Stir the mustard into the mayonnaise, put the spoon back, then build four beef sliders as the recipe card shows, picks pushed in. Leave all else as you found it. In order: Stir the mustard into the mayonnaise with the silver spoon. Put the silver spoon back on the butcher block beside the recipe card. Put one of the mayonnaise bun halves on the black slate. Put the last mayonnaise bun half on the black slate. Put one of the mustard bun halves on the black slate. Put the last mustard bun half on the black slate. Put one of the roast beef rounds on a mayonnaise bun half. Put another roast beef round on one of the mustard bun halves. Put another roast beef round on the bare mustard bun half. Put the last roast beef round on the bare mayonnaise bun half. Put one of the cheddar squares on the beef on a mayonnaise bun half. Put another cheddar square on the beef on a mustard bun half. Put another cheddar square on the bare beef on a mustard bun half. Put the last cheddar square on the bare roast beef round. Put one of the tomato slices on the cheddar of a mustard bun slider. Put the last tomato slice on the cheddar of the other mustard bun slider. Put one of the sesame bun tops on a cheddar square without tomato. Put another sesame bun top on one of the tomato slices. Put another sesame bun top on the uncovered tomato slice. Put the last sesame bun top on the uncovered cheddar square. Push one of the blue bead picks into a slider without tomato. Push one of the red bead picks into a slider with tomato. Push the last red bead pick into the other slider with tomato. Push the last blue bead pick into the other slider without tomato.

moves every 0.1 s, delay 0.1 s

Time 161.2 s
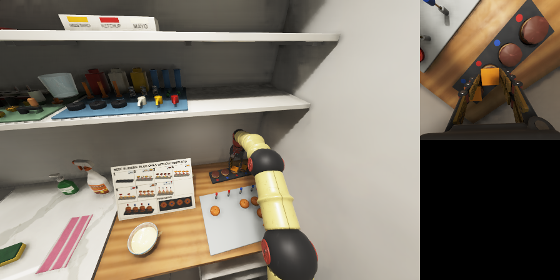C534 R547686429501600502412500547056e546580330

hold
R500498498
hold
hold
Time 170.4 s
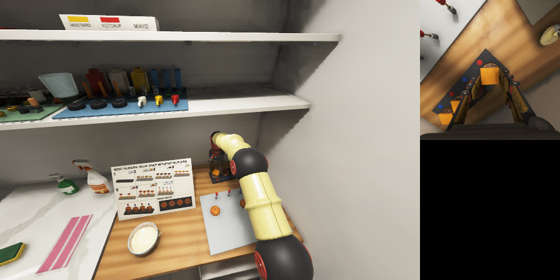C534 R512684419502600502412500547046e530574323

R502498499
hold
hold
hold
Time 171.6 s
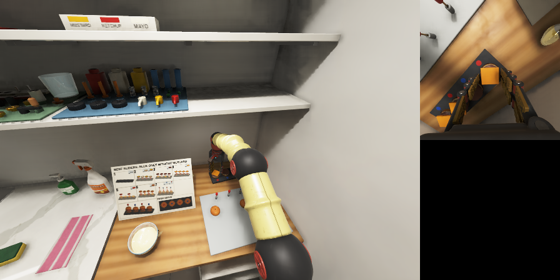C534 R512686419501600502412500547056e530575324

hold
R502490498
R506482495
R516478486501503500500
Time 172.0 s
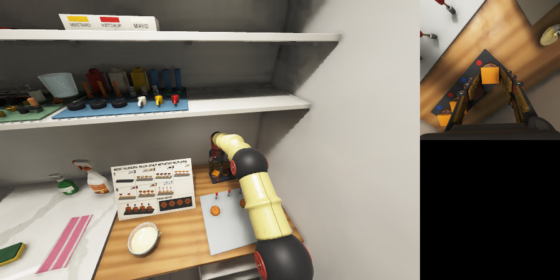C534 R513682418501600502412500547056e530573322

R527481476501505500500
R535484469500507500500
R540488466500510499500
R542493465500511499500
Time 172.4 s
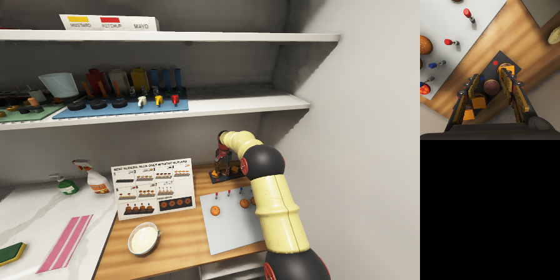C534 R526676407501600504417499556057e537562312

R543495465500510499500
R544495465500510499500
R544495464500510499500
R544496463500510499500
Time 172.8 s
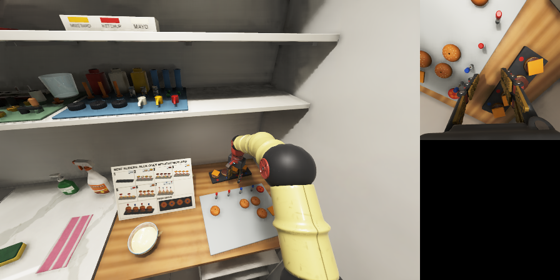C534 R543675392503600505427499568056e544553299

R543497463499510499500
R543499464499510499500
R544501464500510499500
R544502465500510499500
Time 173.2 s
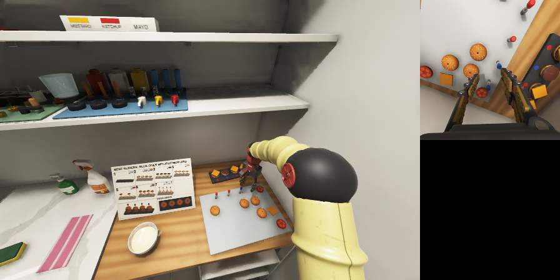C534 R561675377504600505438499578056e550548288

R544501465500510498500
R544503465500511498500
R543505466500510499500
R539509469499509499500
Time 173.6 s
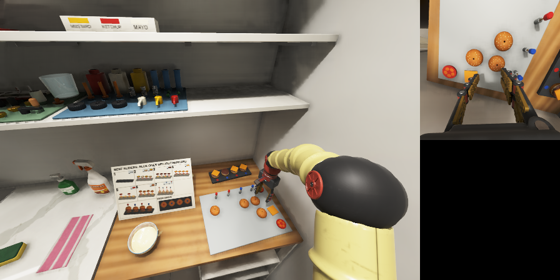C534 R579677362505600505451498587056e555545279

R533511474499508498500
R521513483499505498500
R511513490500502499500
R504511495
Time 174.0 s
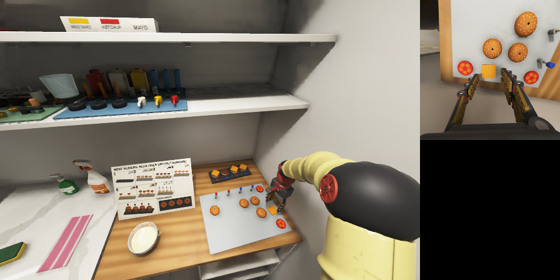C534 R589683354507600504458499591056e558546278

R501507498
R499503499
hold
hold
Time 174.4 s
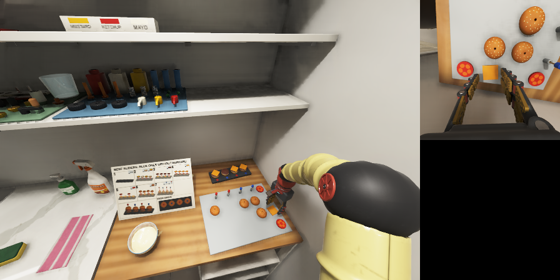C534 R589685353507600504458500591057e559546279

hold
hold
hold
R499499499
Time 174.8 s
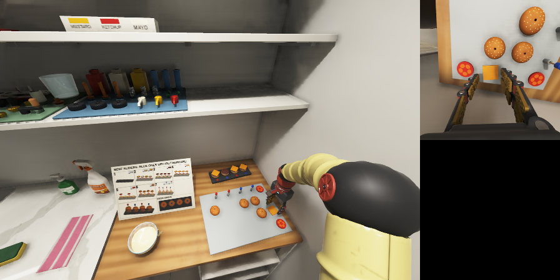C534 R589685354507600504458500591056e558546279

hold
hold
hold
R500505500
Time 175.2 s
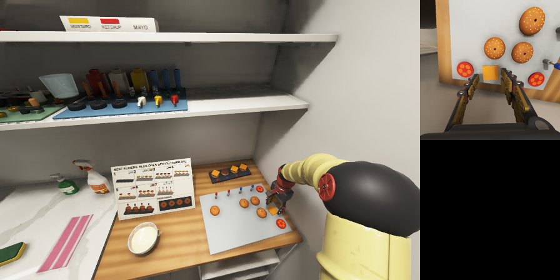C534 R589685354507600504458500591057e558546279

R500513501
R500516501
R500514500
R500509499500500500500
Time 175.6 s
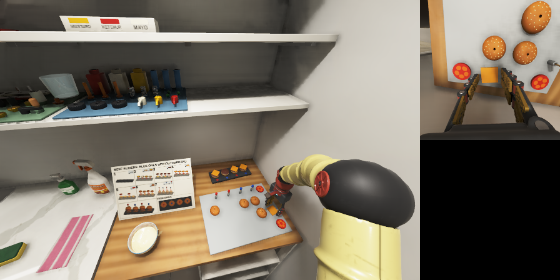C534 R589692354507600503458500591056e560549283

R500504499
R500501499
hold
hold
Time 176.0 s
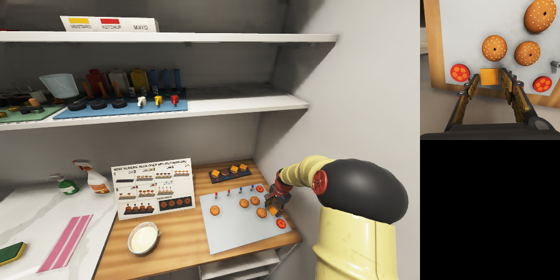C534 R589693354507600504458499591057e560549284

R500500499500500500486
hold
hold
hold
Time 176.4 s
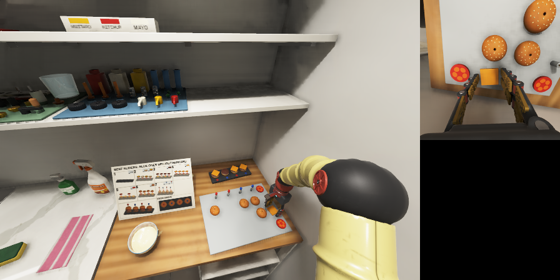C534 R589693354506600504458499591057e560549284

hold
R500501498
R500501497499500499500
hold
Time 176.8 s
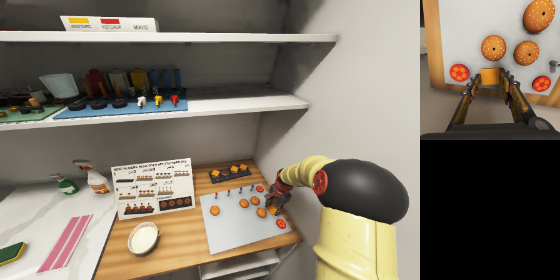C534 R589693355507600504458499591046e560549283

hold
hold
R499492498
R498481501
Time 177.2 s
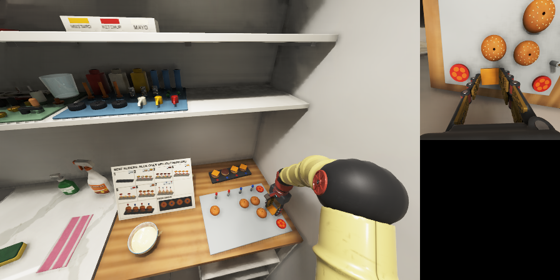C534 R589692354507600503458500591046e560549283

R492471508500499500500
R484468515500497500500
R475471524500494500500
R468477532500492500500
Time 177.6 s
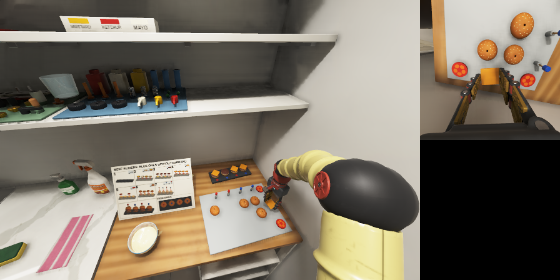C534 R583680361508600504453500588046e556546281

R466484535500490501500
R467488536500489501500
R467491537501490501500
R466493538501490501500
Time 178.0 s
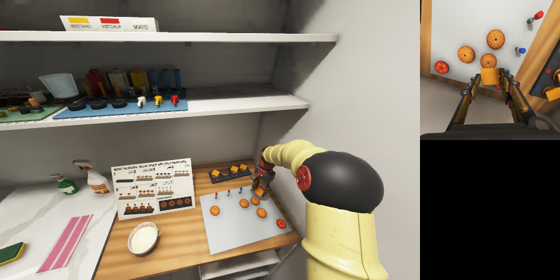C534 R569675377507600504441501581046e552548289

R465496538501489501500
R465498539501489501500
R466500538501489500500
R467500538501489500500
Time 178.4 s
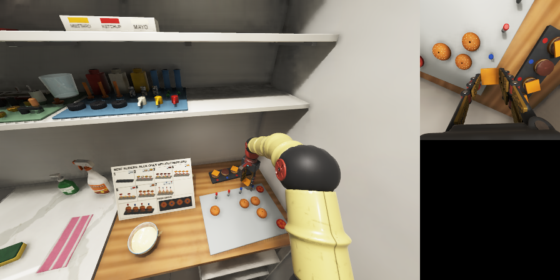C534 R555674394506600505429501570046e547554300

R466500538501489501500
R465500539501489501500
R465500539501489501500
R466501538501490500500
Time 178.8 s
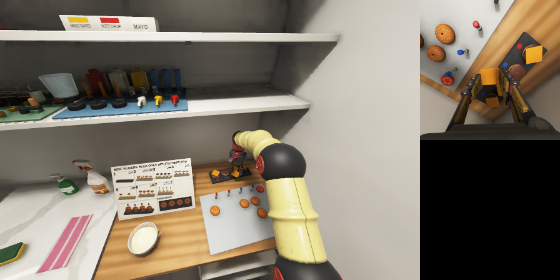C534 R540675411505600506418501557046e542562313

R470505533501491500500
R475508527501492501500
R485510517501495501500
R493510508
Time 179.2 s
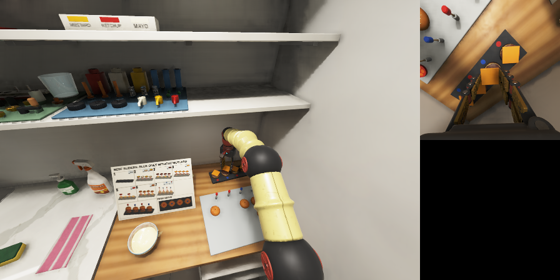C534 R529678423504600506412501548046e537572322

R499509501501499501500
R501506499
R502503499
hold
